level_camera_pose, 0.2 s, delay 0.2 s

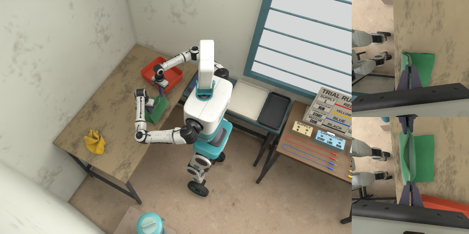R -181 1676 1223, 1 99 -12, -76 8 64, 6. L -266 1676 1067, 11 99 6, -96 9 28, 7. Base. Camera 2596, -4 85 52, 100 4 0
R455919556501599488424508564006 L433919517511599506404509528007 B500500500

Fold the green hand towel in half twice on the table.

R448923560505598483427515567004 L427923520517598505404515524007
